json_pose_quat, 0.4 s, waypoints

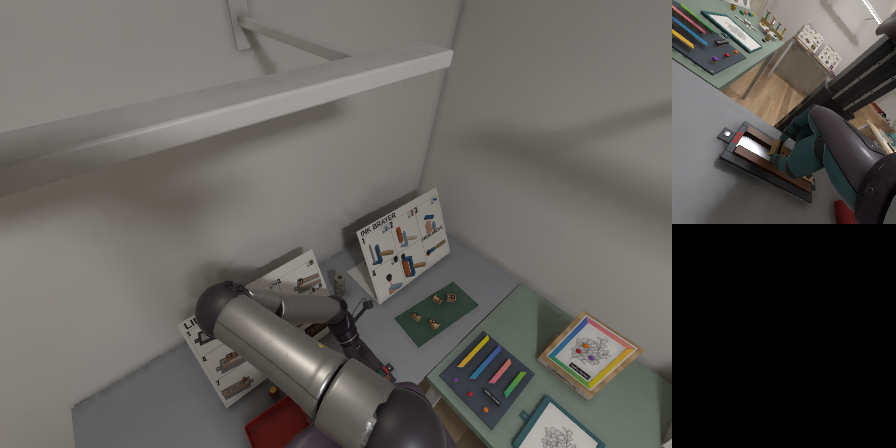R 261 -114 61, -22 -5 -97, -95 -20 22, 13, tips 16 27 124, 16 64 125, 7 45 63, -10 43 56, -22 42 51. Base. Camera 17 118 972, 65 -32 -69, -44 -90 0
{"arm": {"position": [0.261, -0.114, 0.061], "rotation": [0.087, 0.771, -0.626, -0.071], "gripper": 0.013, "thumb": [0.016, 0.027, 0.124], "index": [0.016, 0.064, 0.125], "middle": [0.007, 0.045, 0.063], "ring": [-0.010, 0.043, 0.056], "little": [-0.022, 0.042, 0.051]}, "base": [0.000, 0.000, 0.000]}

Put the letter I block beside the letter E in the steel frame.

{"arm": {"position": [0.260, -0.115, 0.048], "rotation": [0.086, 0.775, -0.621, -0.081], "gripper": 0.000, "thumb": [0.017, 0.040, 0.121], "index": [0.017, 0.051, 0.121], "ring": [-0.011, 0.044, 0.055], "little": [-0.021, 0.042, 0.051]}}
